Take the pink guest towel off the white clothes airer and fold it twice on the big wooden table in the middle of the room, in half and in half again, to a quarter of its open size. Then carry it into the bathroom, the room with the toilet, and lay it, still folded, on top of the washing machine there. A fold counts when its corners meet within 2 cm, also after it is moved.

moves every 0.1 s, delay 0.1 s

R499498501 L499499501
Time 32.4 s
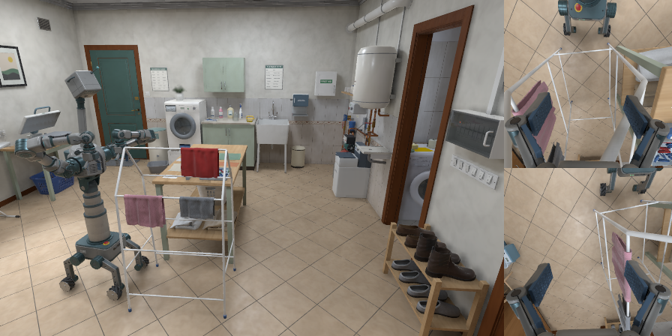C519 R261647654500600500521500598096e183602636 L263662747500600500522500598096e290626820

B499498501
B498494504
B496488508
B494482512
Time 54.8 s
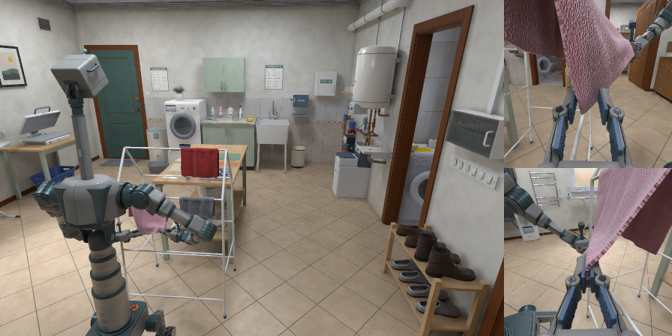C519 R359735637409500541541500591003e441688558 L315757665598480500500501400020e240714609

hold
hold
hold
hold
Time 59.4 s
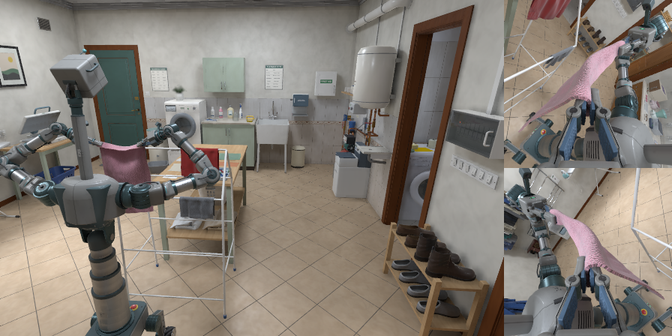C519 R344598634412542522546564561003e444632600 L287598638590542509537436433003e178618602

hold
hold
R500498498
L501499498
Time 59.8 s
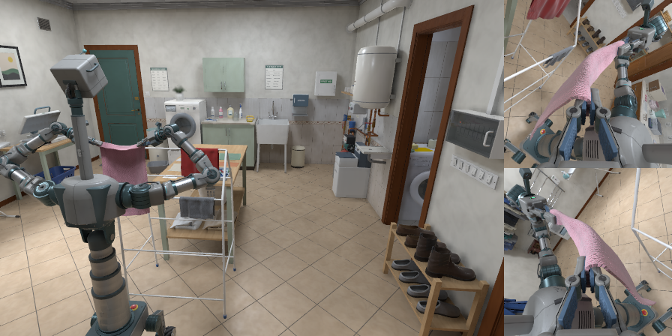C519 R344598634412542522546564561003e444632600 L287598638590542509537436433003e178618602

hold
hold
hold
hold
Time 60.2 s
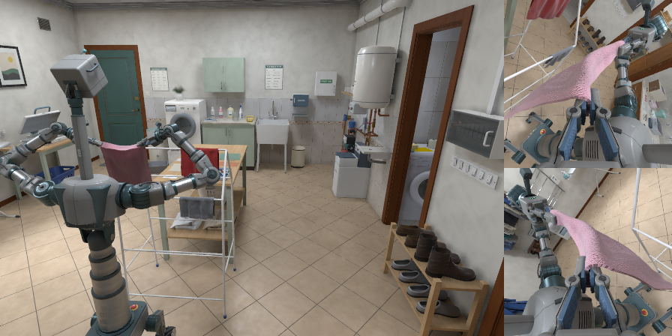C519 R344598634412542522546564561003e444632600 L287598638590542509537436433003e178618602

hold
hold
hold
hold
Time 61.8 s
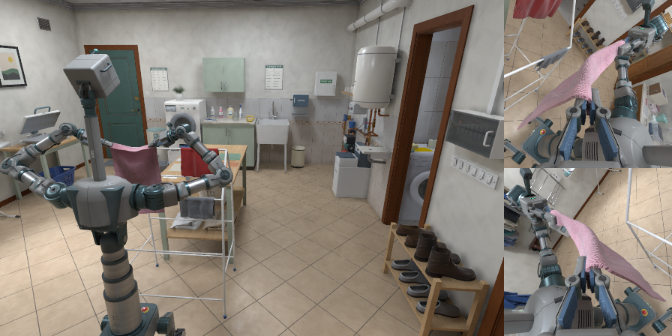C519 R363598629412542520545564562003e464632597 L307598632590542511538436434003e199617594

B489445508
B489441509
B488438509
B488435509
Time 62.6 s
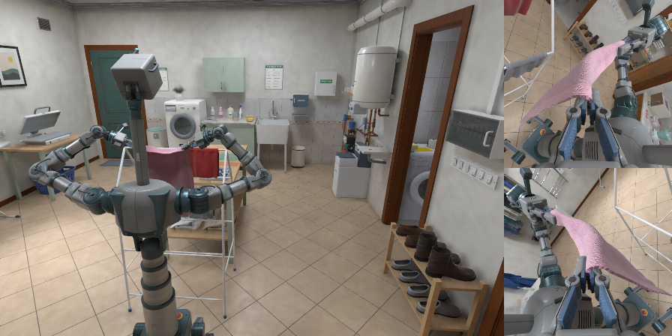C519 R413598618411542515541564565003e515632592 L356598618589542516542436436003e250618574

B487431510
B487431510
B487433510
B487434510
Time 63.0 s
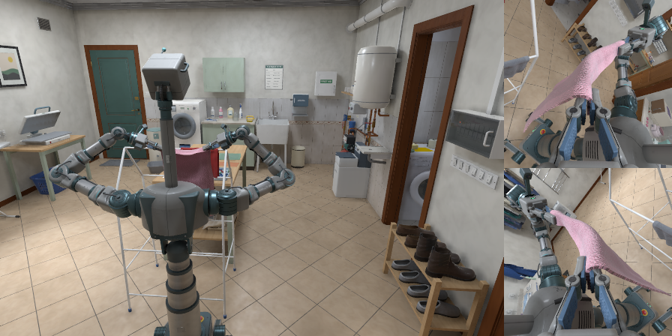C519 R442598614410542513539564566003e544632591 L385598612589542519544436437003e280618564

B488436509
B489439509
B489443509
B490447508
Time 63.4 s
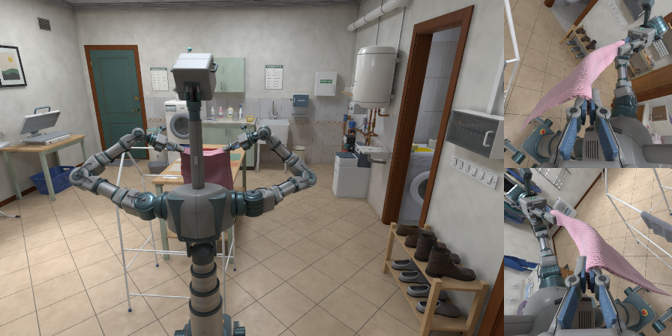C519 R468598610410542510537564567003e571632591 L411598607588542522546436439003e308618556

B491451507
B492457506
B492461505
B493467505
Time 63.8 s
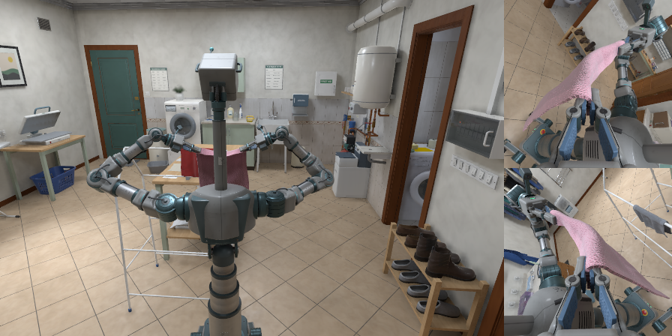C519 R489598608410542508536564568003e591632591 L432598603587542524547436440003e329618550

B495472504
B496478503
B497485502
B498492501
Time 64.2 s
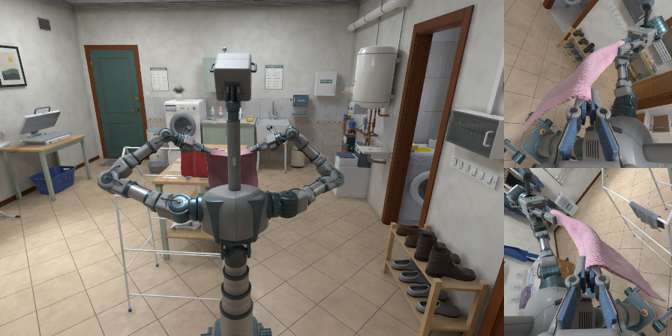C519 R501598607409542507535564568003e603631592 L444598601587542525548436440003e341618547

B500496501
B502496504
B504491508
B507484513
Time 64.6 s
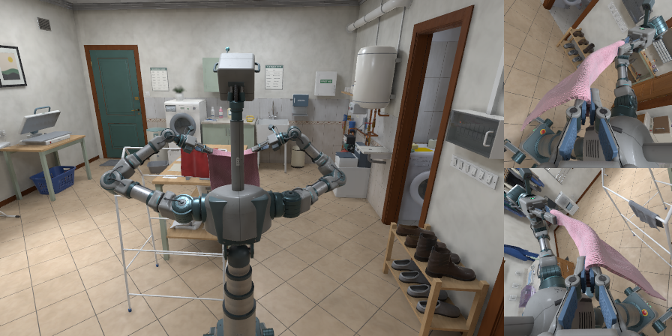C519 R502598607410542506535564569003e605631593 L445598601587542525548436441003e344619546

B510477518
B514471524
B516467528
B518463532
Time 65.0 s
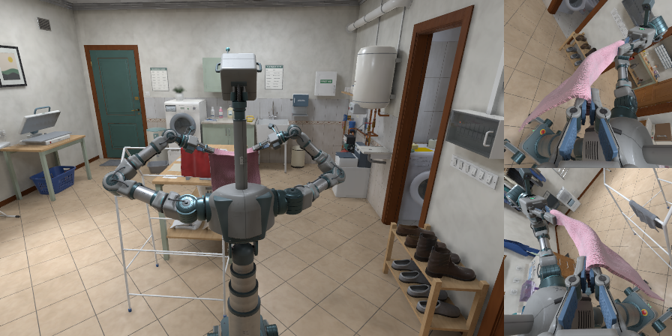C519 R505598613410543502531564570003e611632604 L448598604586541530551435443003e352618545

B521458536
B523454540
B525451543
B528447547
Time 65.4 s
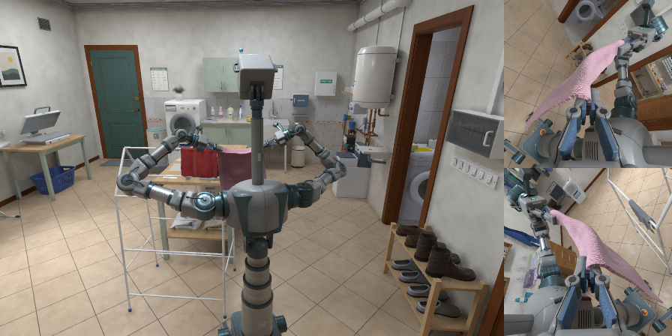C519 R513598627410542492523564573003e619632628 L458598612582542539557436449003e368618542

B530443550
B530441551
B531440552
B532438554
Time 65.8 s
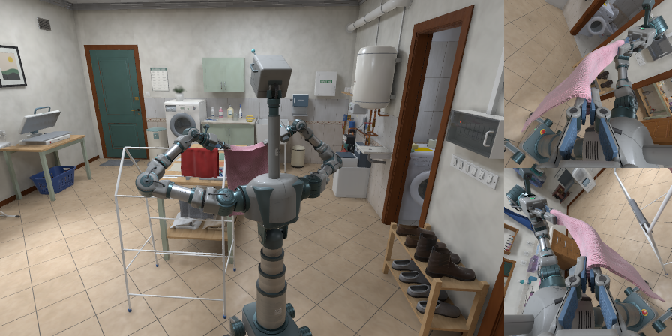C519 R519598643412542480513564576003e624632664 L466598621576542550563436457003e389618540

B533436555
B532437554
B533437555
B533438555
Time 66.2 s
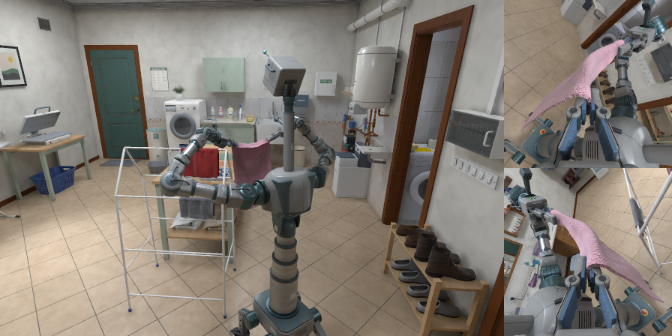C519 R524598669417542463499564577003e623632704 L477598637565542563570436470003e413618542

B532438554
B530440552
B529442550
B528445547
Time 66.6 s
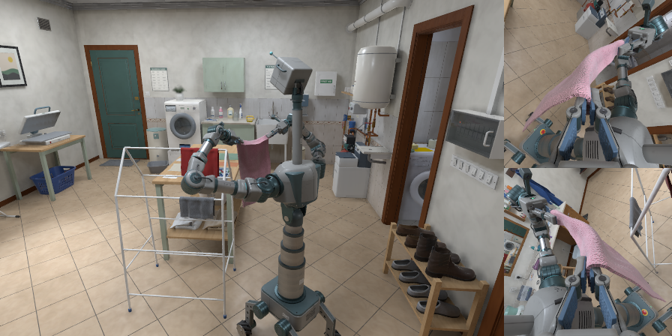C519 R525598691424542450486564575003e616632742 L483598652554542573574436482003e436618547

B526448544
B524453541
B522458537
B519462533
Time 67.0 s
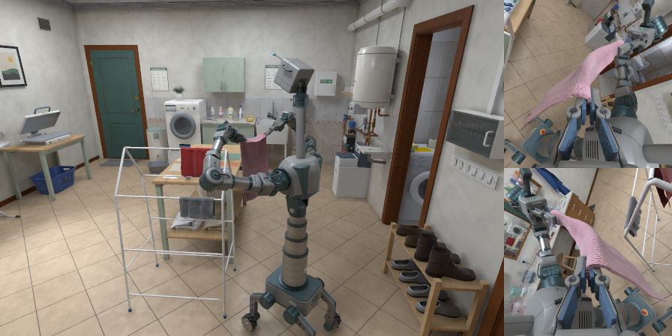C519 R523598711432542440476564573003e606632773 L487598666544542579576436492003e454618555

B516466529
B514471525
B511477519
B508483515
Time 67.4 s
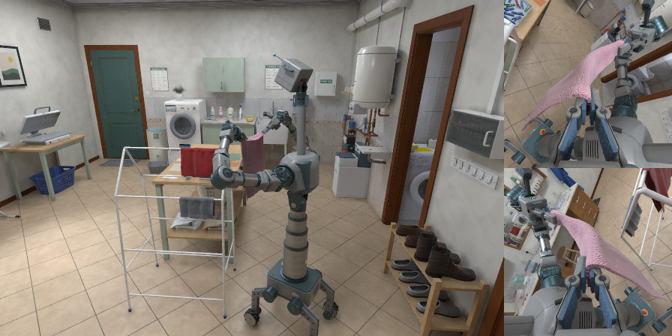C519 R519598723438542434469564570003e596631792 L488598675536542583577436499003e466618561

B505489510
B503494505
B501497501
B501495500
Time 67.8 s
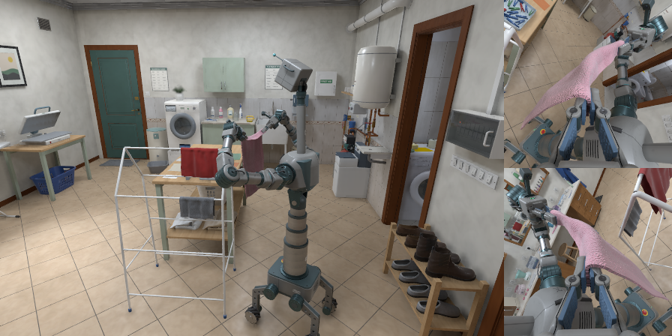C519 R518598727440542432467564569003e592631799 L488598678533542584577436502003e470619564

B503489502
B505482503
B506476504
B508471505
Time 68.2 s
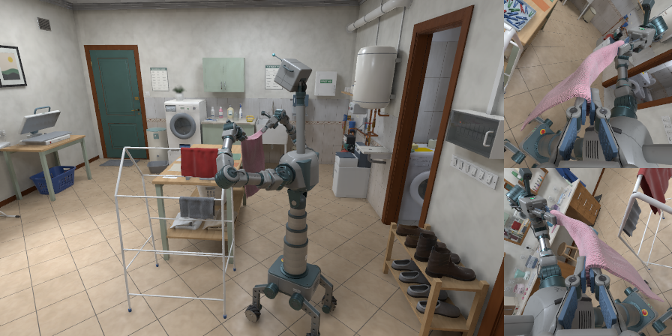C519 R518598728440543432467564570003e594632803 L488598680533541585576435502003e471618568

B510466507
B511462508
B512458508
B513454508
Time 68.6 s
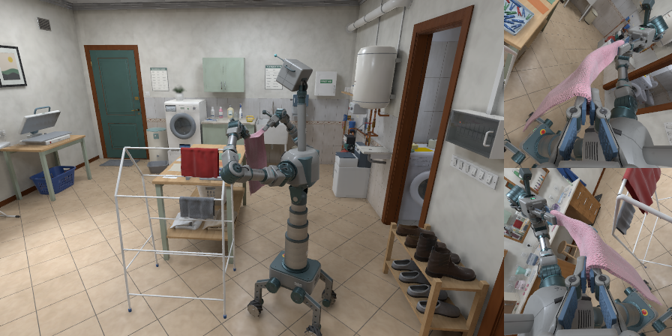C519 R521598744441542431466564568003e596632819 L493598695531542585577436504003e477617582

B514450509
B516446510
B517442511
B517440511
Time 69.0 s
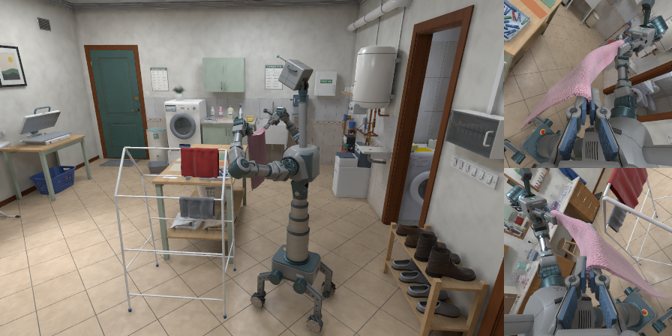C519 R525598764443542429464564568003e597632841 L498598714529542586576436506003e485618601

B518437512
B519434513
B519433513
B520431513
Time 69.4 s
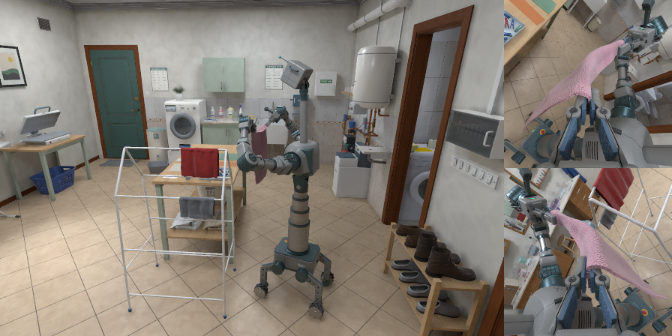C519 R529598790446542427461564566003e598632870 L503598739526542587576436509003e495618625

B520431512
B520430513
B520431513
B520432513
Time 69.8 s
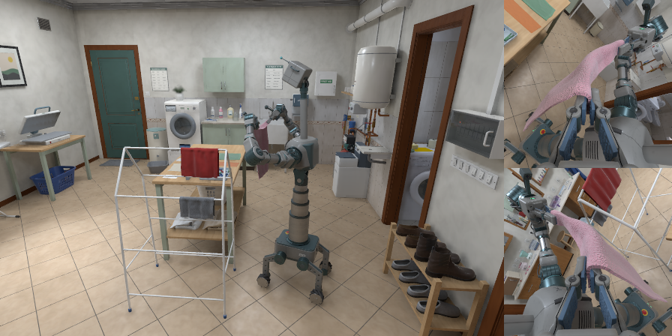C519 R532598820449542425458564564003e598632902 L509598768522542588576436512003e505618653

B520432513
B519434512
B518435512
B518437512
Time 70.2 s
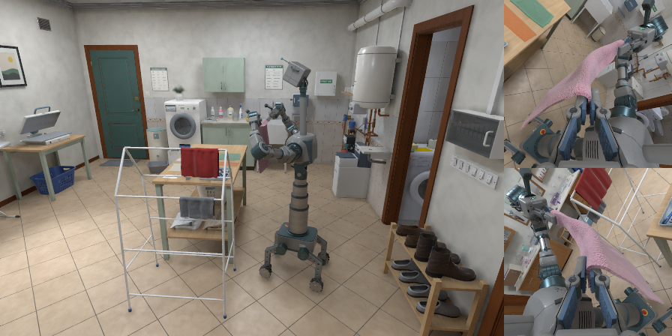C519 R534598849452542423456564563003e596632933 L513598796519542589575436515003e514618680

B518439512
B517443511
B516445510
B514450509
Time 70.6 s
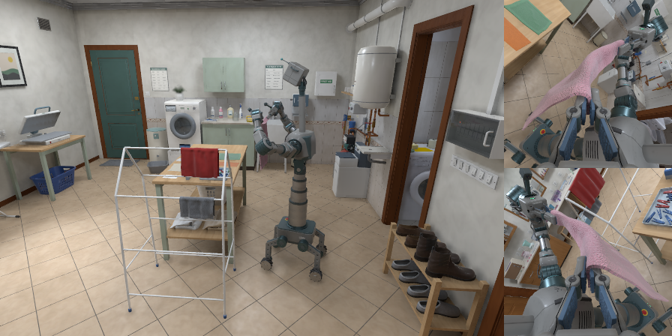C519 R535598875455542421454564561003e593632961 L515598821515542589575436517003e520618706

B513454508
B512458508
B510463507
B509467506
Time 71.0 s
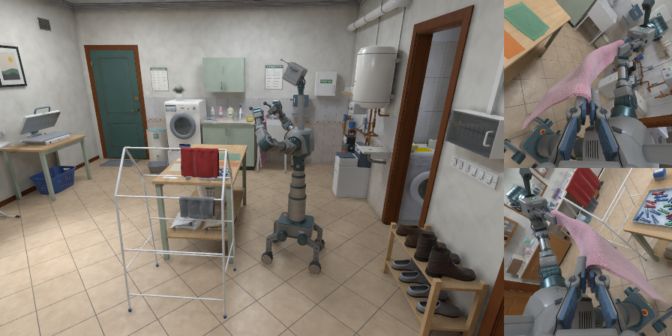C519 R535598895457542420452564560003e591631982 L517598841513542590574436520003e525618725

B508473505
B506478504
B504483503
B503488502
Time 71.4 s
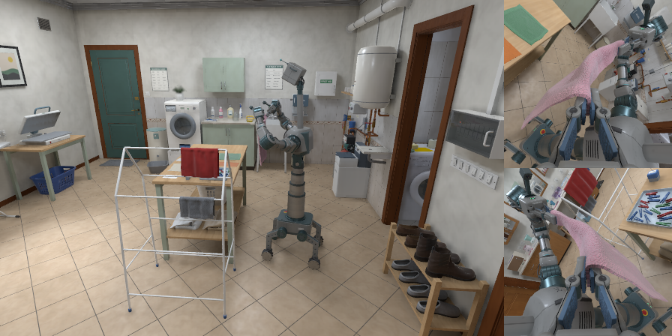C519 R534598907458542419451564559003e589631995 L517598852512542590574436521003e528618737

B502494501
B501497501
B501495501
B503490502
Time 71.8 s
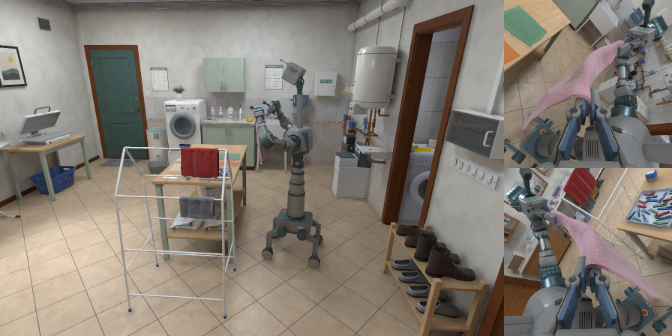C519 R534598910459542419451564559003e588631998 L517598855511542590574436521003e528618740

B505484503
B506477504
B507471505
B509467506
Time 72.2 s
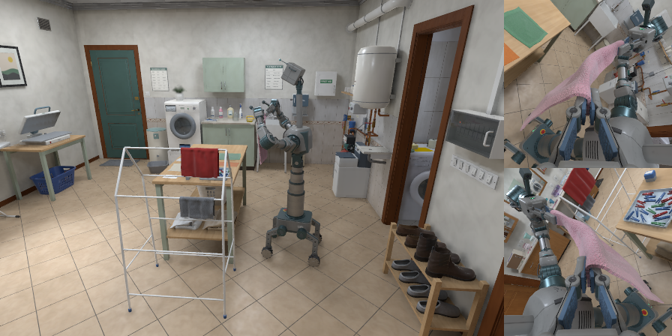C519 R533598913459543419450564559003e588632999 L517598859510541590573435521003e529618747

B511463507
B512459508
B513455509
B514451510
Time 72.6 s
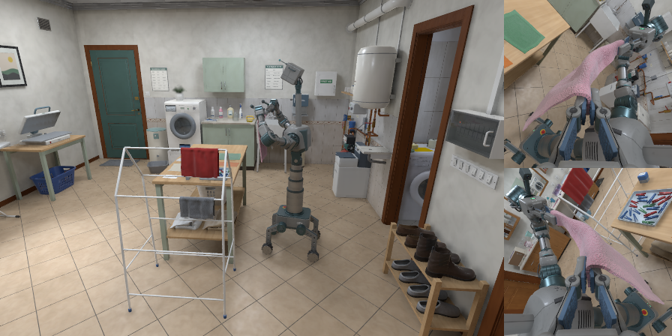C519 R533598931461542418449564557003e586632999 L518598876508542590573436523003e531617763

B515447510
B516443511
B517440512
B518436512
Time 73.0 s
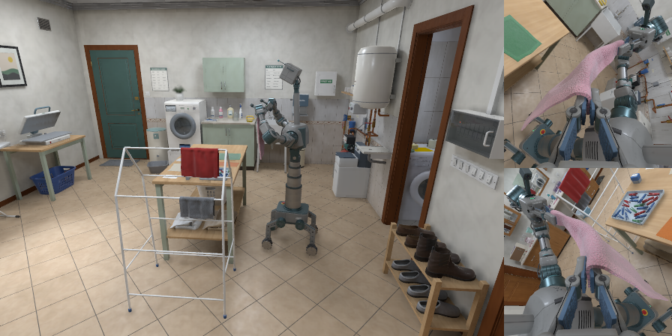C519 R531598952464542417447564556003e581632999 L518598897506542591572436525003e535618784

B519435512
B520433513
B520431513
B519430513
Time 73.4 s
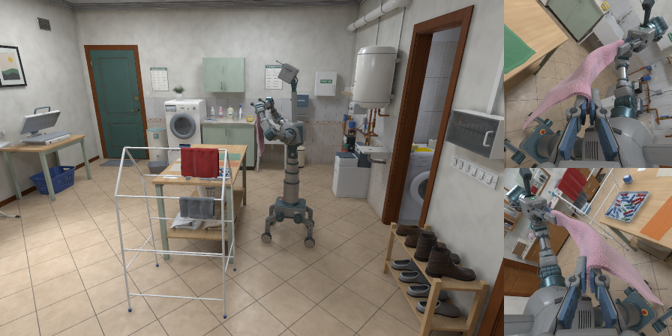C519 R528598980467542416445564554003e574632999 L517598924502542591571436528003e538618811

B520430513
B520430513
B520431513
B519432513
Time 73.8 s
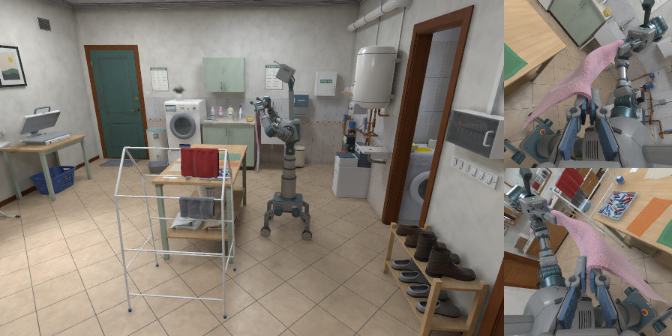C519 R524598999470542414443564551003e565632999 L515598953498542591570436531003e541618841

B519434513
B519434513
B518436512
B517439511
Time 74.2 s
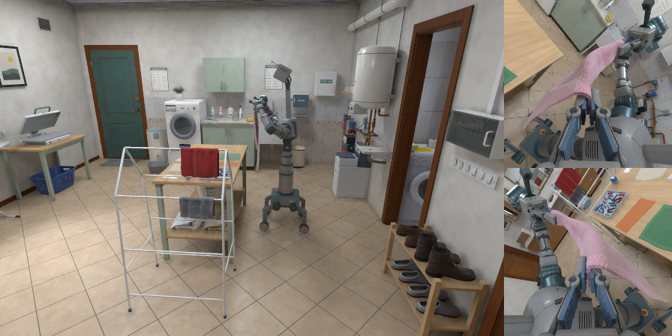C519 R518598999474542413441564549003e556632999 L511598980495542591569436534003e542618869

B517442511
B516446510
B514449509
B513454509
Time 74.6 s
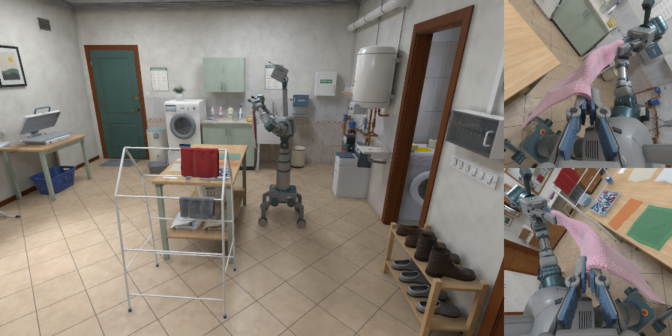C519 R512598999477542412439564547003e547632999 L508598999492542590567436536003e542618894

B512458508
B511462507
B509468506
B508472506
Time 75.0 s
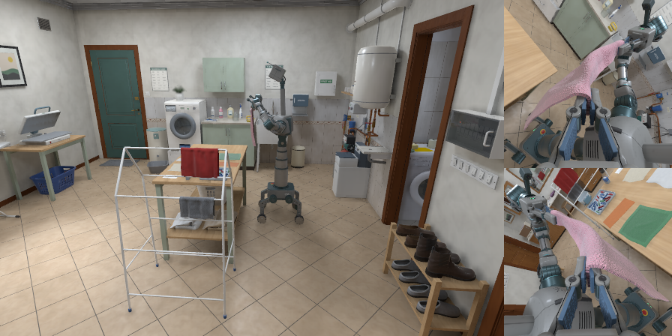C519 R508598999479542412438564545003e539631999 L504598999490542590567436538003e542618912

B506477505
B504483503
B503489502
B502494501
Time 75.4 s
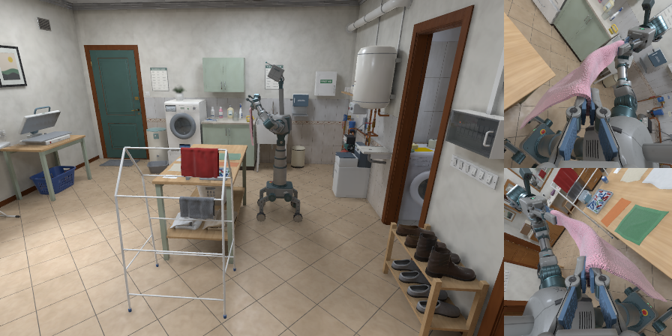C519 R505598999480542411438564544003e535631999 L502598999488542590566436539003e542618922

hold
hold
hold
hold
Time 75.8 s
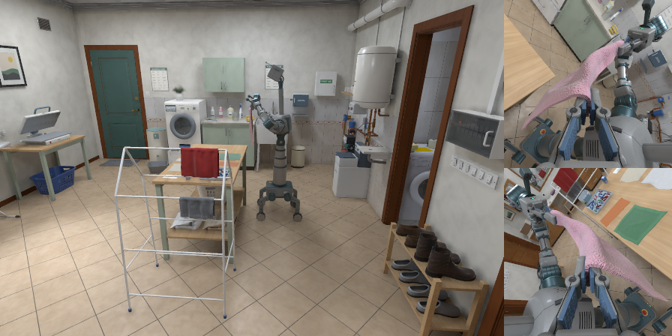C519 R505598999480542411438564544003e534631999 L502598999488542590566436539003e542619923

hold
hold
hold
hold
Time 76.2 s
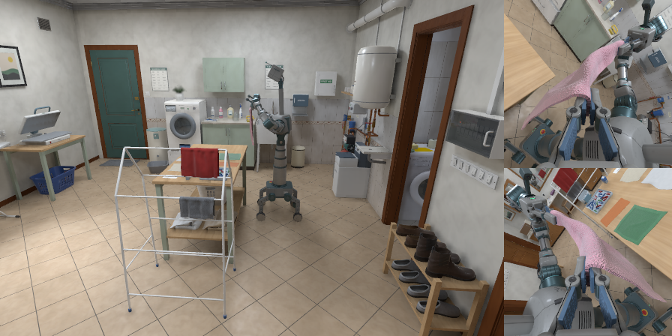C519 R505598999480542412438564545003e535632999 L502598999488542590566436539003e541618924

hold
hold
hold
hold
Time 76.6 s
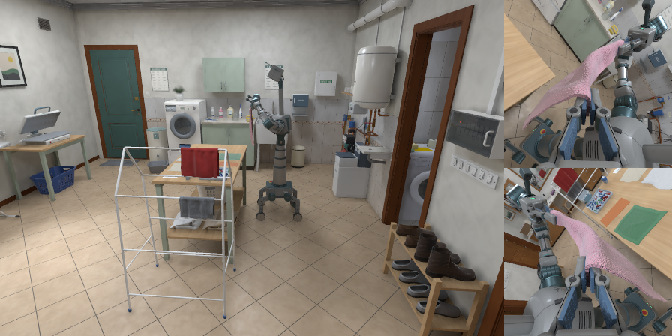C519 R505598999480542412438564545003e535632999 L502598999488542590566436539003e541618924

hold
hold
hold
hold
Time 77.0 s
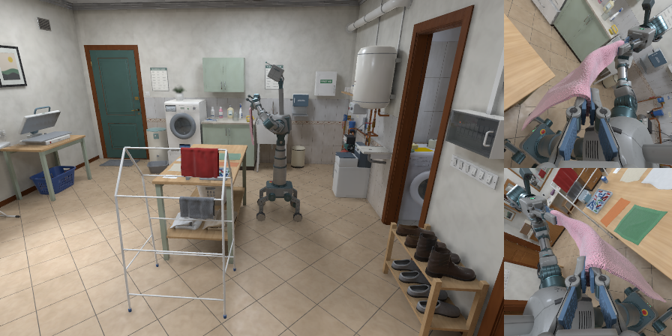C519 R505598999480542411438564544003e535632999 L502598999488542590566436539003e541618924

hold
B501499500
B508493497
R501499500 B519483492
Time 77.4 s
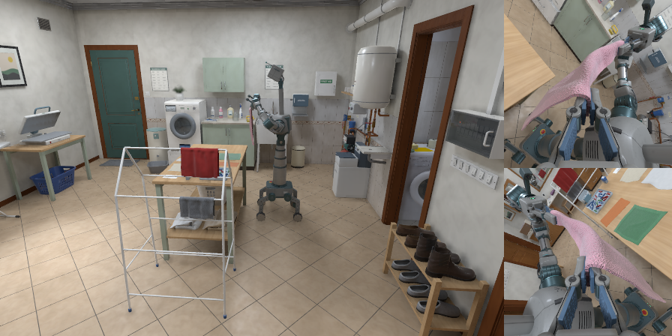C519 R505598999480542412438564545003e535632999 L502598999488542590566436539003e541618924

B527476490
B529474490
B523479491
B511490495
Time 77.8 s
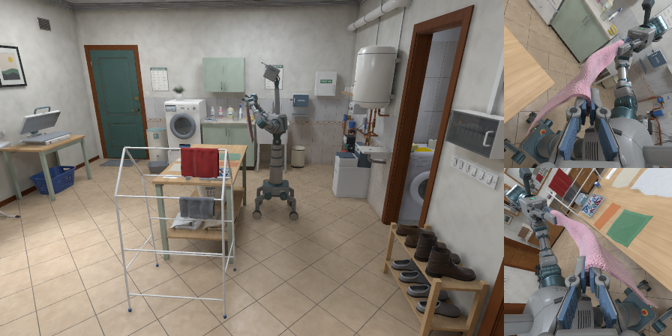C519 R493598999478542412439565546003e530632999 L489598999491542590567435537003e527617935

hold
hold
L502499484
hold
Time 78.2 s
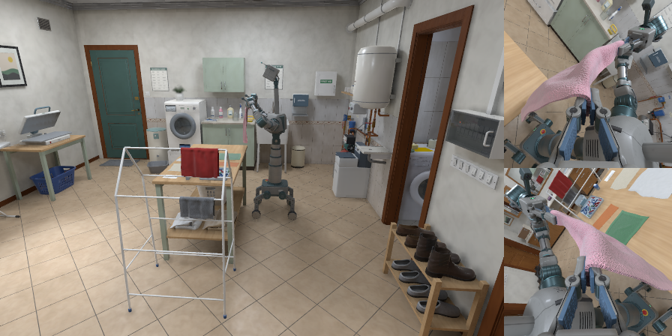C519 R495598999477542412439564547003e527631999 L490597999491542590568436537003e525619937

hold
hold
hold
hold
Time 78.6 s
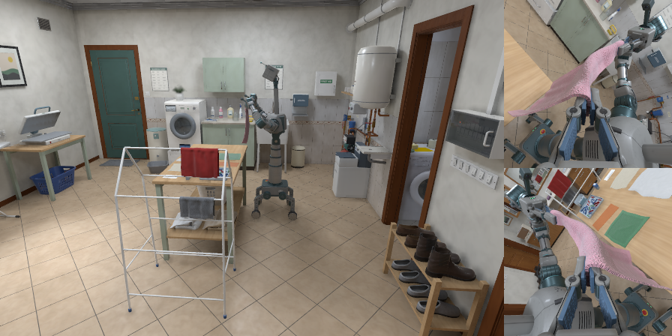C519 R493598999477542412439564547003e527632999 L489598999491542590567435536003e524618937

hold
hold
hold
hold
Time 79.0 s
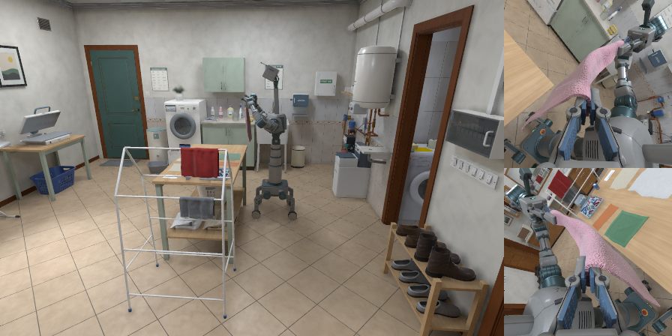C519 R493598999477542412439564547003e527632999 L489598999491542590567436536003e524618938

hold
hold
hold
hold
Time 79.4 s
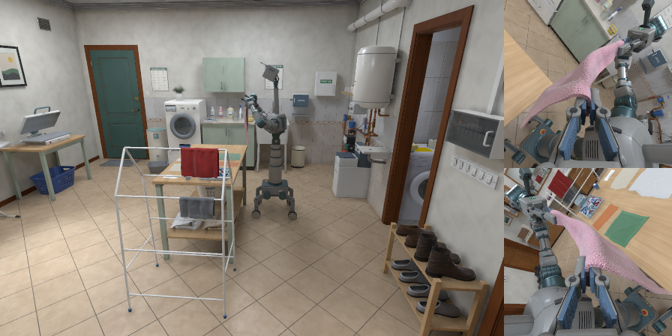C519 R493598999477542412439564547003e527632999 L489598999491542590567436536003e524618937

hold
hold
hold
hold
